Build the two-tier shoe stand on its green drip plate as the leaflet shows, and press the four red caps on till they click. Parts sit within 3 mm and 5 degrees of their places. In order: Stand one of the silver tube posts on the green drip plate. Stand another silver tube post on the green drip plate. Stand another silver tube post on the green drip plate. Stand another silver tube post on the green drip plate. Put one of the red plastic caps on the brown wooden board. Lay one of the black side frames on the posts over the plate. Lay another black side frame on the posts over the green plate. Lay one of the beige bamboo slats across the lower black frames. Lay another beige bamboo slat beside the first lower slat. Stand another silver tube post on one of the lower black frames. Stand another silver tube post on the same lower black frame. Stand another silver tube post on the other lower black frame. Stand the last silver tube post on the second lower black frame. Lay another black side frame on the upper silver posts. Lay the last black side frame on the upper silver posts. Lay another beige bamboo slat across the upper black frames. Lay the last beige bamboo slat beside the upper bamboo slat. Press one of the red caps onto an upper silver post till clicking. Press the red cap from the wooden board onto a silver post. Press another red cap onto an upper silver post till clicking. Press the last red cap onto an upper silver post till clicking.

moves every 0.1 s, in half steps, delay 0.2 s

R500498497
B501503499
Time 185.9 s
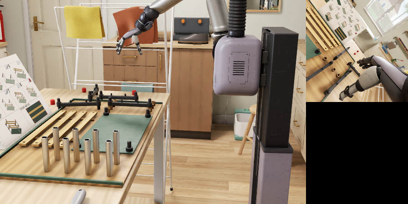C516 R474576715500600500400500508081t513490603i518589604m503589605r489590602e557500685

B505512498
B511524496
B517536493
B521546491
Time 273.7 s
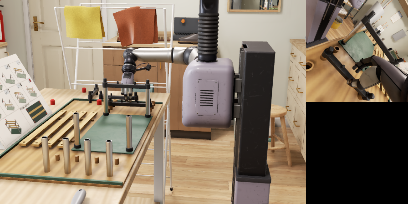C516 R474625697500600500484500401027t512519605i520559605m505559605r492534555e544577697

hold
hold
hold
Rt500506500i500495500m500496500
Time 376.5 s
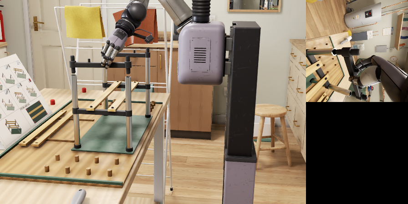C516 R463563579449586504486496401012t512528605i520552606m505552605r491536547e501497668

R501510499
R501512499
R501518499
R501520499
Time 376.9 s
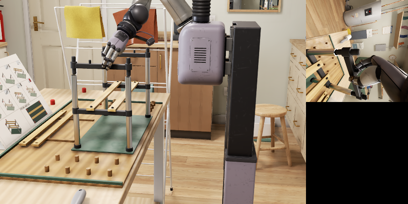C516 R464564579448585504484495401012t512528605i520552606m505552605r491536547e503496667

R500524500
R500522500
R500516500
hold
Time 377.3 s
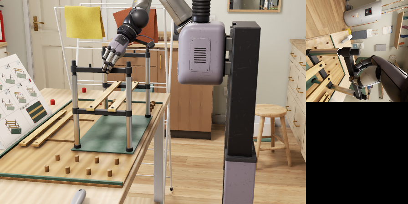C516 R464568579448585504484495401012t512528605i520552606m505552605r491536547e502496666

hold
hold
hold
hold
hold
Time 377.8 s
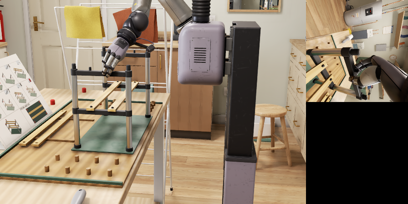C516 R464570579448585504484495401012t512528605i520552606m505552605r491536547e501497665

Rt501505499i500497499m500497499
Rt501500500i500499500m500499500
R500496500t500499500i500502500m500502500
R500492500t500498500i500503500m500503500
R499470501500502500500t500497500i500504500m500504500
R494450505499506499500t500492500i500507500m500507500r500499502
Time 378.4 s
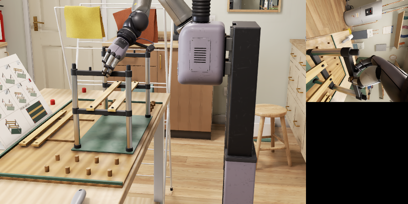C516 R464570579448585504484495401015t512526605i520553606m506554606r491536547e501497665

R478440520494518497500t500492500i500507500m500507500r500498505
R461446538490530492500r501498505
R445462550488540490500m500502500r500499505
R439478555486544488500r500500504
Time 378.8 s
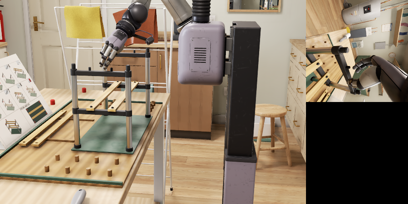C516 R462562581449586506479494403030t512518605i520561606m506561606r491534550e504495667

R438494557486546488500r500500503e498502521
R438504557486546488500e494504517
R439514555486546488500e490508512
R439526555486546488500e488510505
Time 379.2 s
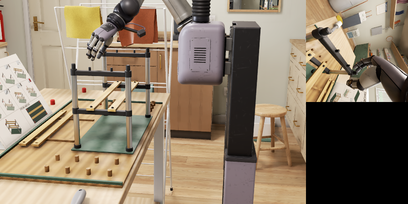C516 R451559592458590511451488414032t512517605i520562606m506562606r492534555e504495673

R438544557486546488500e483514499
R439562558488546490500e476518495
R439582558488546490500e465526491
R439594558488546490500
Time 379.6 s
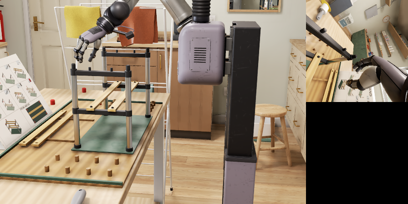C516 R442564601467594513432486428032t512517605i520562606m506562606r492534555e503496674

R439602558486546488500
R439604558486546488500
R439604558486546488500
R439604558486546488500
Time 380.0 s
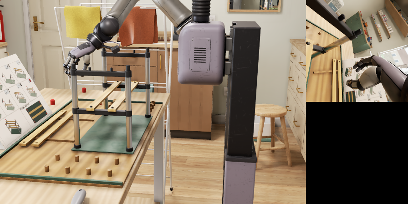C516 R432580611478597513414487450032t512517605i520562606m506562606r492534555e496501672

R439604558486546488500e445572502
R439604558488546490500e447578505
R439604561488546490500
R441604560486546491500
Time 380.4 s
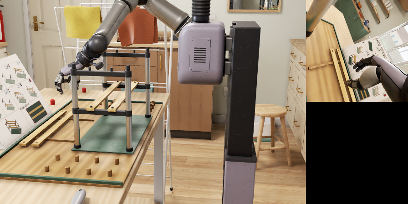C516 R421598621488599510403491476032t512517605i520562606m506562606r492534555e487511672

R441604560486546491500
R445600555488544490500
R458588543490532492500
R475570526493520495500
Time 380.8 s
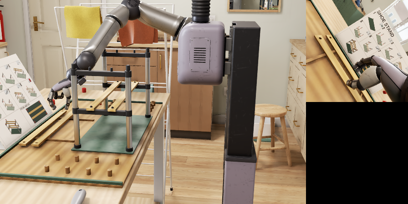C516 R411615631497600504400496504032t512517605i520562606m506562606r492534555e479525672

R490544512
hold
R501504499
hold
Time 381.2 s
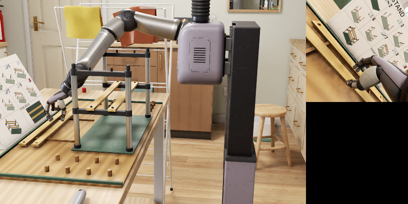C516 R407627635500600500401500516032t512517605i520562606m506562606r492534555e475537671

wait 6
R501496499
hold
hold
hold
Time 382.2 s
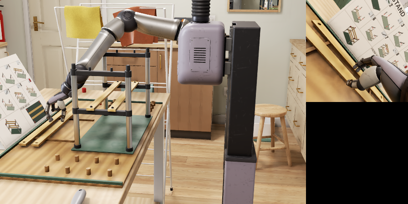C516 R407627635500600500401500516032t512517605i520562606m506562606r492534555e475537671

R501512499
R501524499
R503534497
R502534496500502500500
R502524496
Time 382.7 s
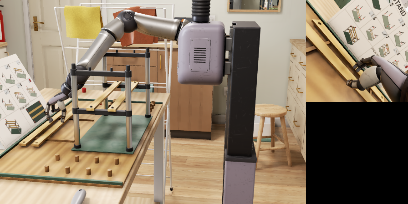C516 R407629635500600500401500516032t512517605i520562606m506562606r492534555e475538671

hold
hold
hold
Rt501508500i500494500m500495500
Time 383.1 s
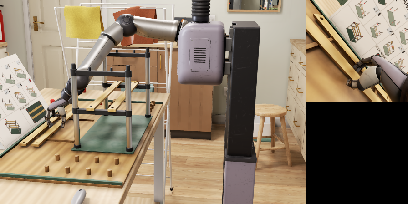C516 R407633635500600500401500516032t512517605i520562606m506561605r492534555e474541669

hold
Rt500508500i500494500m500494500
Rt500503499i500498499m500499499
Rt500508498i499496499m500497499
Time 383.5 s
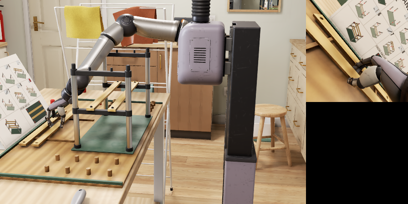C516 R407633635500600500401500516023t513522605i520558606m506558606r492534555e474541669

Rt501512496i499494498m500495498r500500498
Rt501513496
Ri499493498r500500497
R501486499e501496510
R501464499r500500498
R500440500
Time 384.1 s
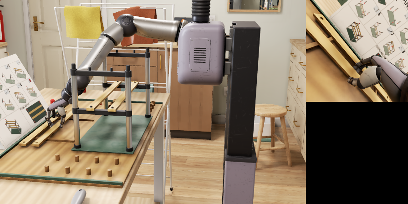C516 R407633635500600500401500516022t513523605i520557605m506558605r492534552e474542669

R501426501m499494498r500500498
R501420499
R501418499r500500498
R501418499
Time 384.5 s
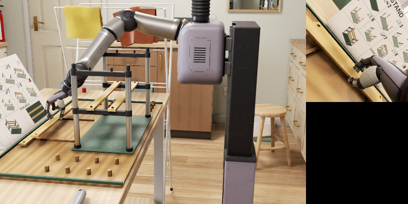C516 R407623635500600500401500516021t512523605i520557605m505557605r492534550e476534672

R503418497
R501418499i500494499m500495498r500501499e518460519
R501418499
R506416497
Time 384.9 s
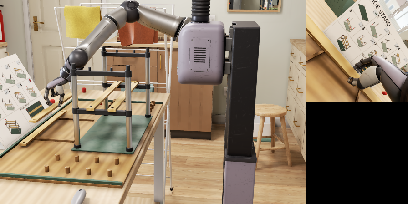C516 R407611635500600500401500516021t512523605i520557605m505557605r492534549e478528673

R511410498
R524402494r500501499
R543394491e540440523
R560388489e550436528
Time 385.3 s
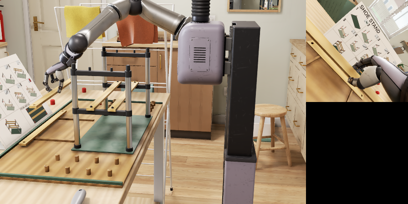C516 R408597635500600500401500516021t512523605i520557606m505558605r492535548e482521676

R574386486e557434530
R581386485
R584388486
R591396484
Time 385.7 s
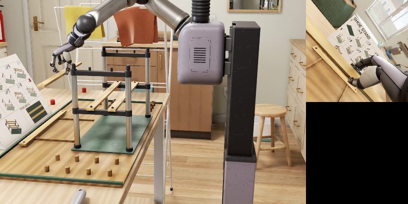C516 R417578633500600500401500516021t512523605i520557606m505558605r492536547e489510680

R603406482e570448523
R616426481e570454523
R627450479e568458522
R634472478e569462516
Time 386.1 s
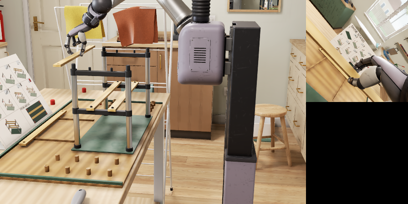C516 R435560630500600500401500516021t512523605i520557606m505558605r492536547e504498685

R637488475e563468513
R637498475e546484518
R634502475e526496522
R613510481e508504520
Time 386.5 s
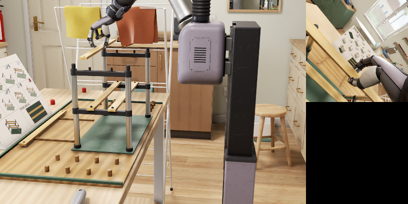C516 R455556627499600500401499516021t512523605i520557606m505558605r492536547e513493687

R580524487e500504508
R546528494
R520522495
hold
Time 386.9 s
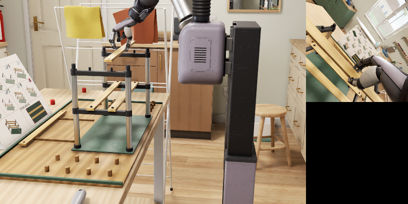C516 R474559624499600500401499516021t512523605i520557606m505558605r492536547e516492690

hold
hold
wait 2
Rt502511497i499493498r500501500
hold
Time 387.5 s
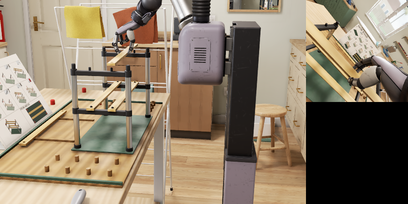C516 R474560624500600500401500516021t512523605i520557606m505558605r492536547e516492690

hold
hold
hold
R500500497
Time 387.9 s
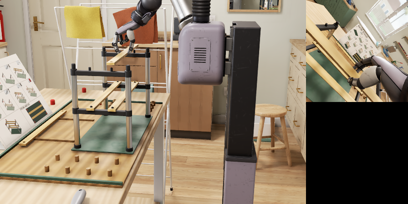C516 R474560624500600500401500516022t513523605i520557605m505557605r492537547e516493690

hold
hold
R499500499
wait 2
R500506500
R500514500499500501500
R499516501
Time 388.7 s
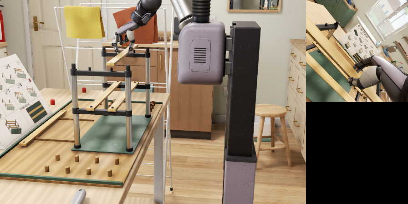C516 R474561624500600500401500516022t513523605i520557605m505557605r492537547e516493690

R500514500
R500512500
R501512499
R499510499
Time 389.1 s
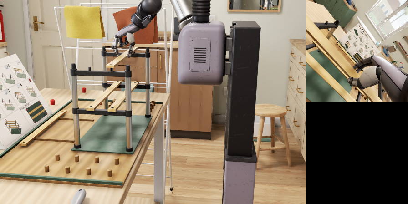C516 R474563624499600500401500516022t513523605i520557605m505557605r492537547e515493689

hold
hold
R501500499
hold
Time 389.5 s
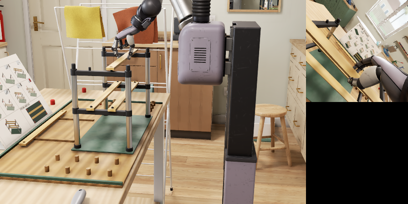C516 R474565624499600500401500516022t513523605i520557605m505557605r492537547e515493689

hold
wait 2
R499504499
R499508499
R500510497
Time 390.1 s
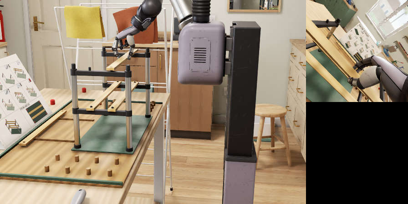C516 R474565624499600500401500516022t513523605i520557605m505557605r492537547e515493689

R500508497
hold
hold
hold
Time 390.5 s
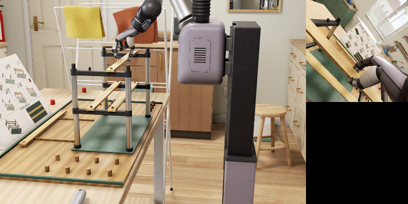C516 R474566624499600500401499516022t513523605i520557605m505557605r492537547e514493688

Rt501509498i499495499m500496499
R500498500t500503500i500498500m500499500
Rt500499500i500501500m500501500
R500494500t500498500i500502500m500502500
R501480499t500497500i500503500m500503500
R500466497t500497500i500504500m500504500
R500458497t500496500i500502500m500502500r500499502e509500513
